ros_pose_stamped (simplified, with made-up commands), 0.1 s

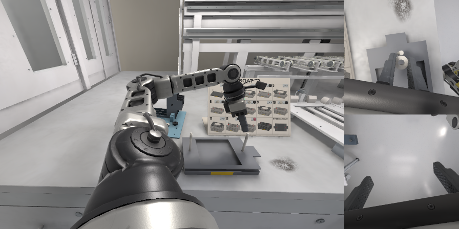R 160 -554 1023, 0 0 -100, 0 100 0, 110. L 427 455 977, 36 -25 -90, -57 -82 0, 21. Base. Head 77 28. Camera 60 89 1260, 20 86 -47, 97 -23 0
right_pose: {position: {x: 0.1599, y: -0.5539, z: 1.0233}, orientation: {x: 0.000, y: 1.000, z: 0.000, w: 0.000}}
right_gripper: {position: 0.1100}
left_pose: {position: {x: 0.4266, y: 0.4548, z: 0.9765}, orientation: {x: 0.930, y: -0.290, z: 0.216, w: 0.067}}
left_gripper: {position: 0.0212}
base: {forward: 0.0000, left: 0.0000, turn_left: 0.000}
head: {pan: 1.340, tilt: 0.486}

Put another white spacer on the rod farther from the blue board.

right_pose: {position: {x: 0.1601, y: -0.5540, z: 1.0232}, orientation: {x: 0.000, y: 1.000, z: 0.000, w: 0.000}}
left_pose: {position: {x: 0.4378, y: 0.4478, z: 0.9732}, orientation: {x: 0.930, y: -0.290, z: 0.215, w: 0.066}}
left_gripper: {position: 0.0000}
base: {forward: -0.0001, left: 0.0000, turn_left: 0.000}
head: {pan: 1.338, tilt: 0.486}
